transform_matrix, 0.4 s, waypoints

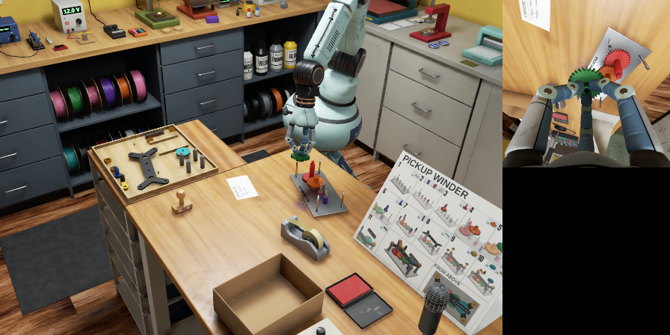R 2 -522 951, 7 -26 -96, 80 59 -10, 10, tips 0 -13 146, 12 6 146, -11 7 147. Base. Camera 502 -1824 1824, -38 73 -56, 88 47 1
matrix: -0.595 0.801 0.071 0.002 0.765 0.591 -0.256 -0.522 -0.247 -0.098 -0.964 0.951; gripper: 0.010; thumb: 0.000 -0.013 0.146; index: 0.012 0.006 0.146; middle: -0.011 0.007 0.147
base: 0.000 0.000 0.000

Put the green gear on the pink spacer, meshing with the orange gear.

matrix: -0.658 0.744 0.117 0.076 0.676 0.652 -0.343 -0.524 -0.332 -0.147 -0.932 0.952; gripper: 0.000; thumb: -0.001 -0.002 0.141; index: -0.003 0.000 0.137; middle: 0.007 -0.002 0.136
